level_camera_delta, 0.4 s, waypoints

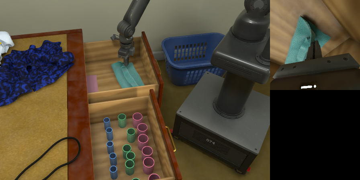R -47 931 1083, -2 100 1, 40 0 92, 3. Camera 977, 0 73 69, 100 0 0

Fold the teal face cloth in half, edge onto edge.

R503508506500493500497
